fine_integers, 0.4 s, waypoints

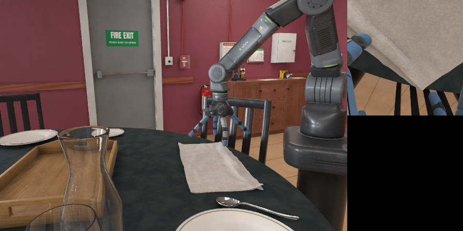R 380 98 61, 0 1 -100, 46 -89 -1, 133, tips 0 -74 147, 114 0 129, 0 74 147, -114 0 129. Camera 172 1019 347, 39 -90 -21, -92 -40 -2
38030,9765,6068,-30421,-7484,12,13255,0,-7437,14680,11445,-12,12920,3,7418,14707,-11425,-10,12938

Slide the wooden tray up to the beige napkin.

41184,13287,7379,-30421,-7488,40,13293,0,-7417,14673,11453,-13,12911,3,7413,14693,-11459,-11,12894
